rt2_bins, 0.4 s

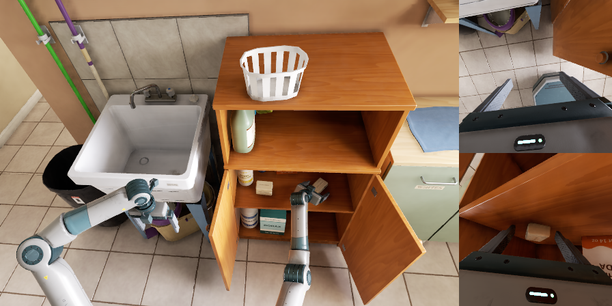R 941 -507 22, 65 -46 -61, 58 81 0, 108. L 514 178 350, 0 0 -100, 0 -100 0, 128. Camera 43 -238 1385, 63 13 -76, 10 -99 -9

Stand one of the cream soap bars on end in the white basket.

0 129 129 128 128 128 129 40 128 128 128 128 128 128 0
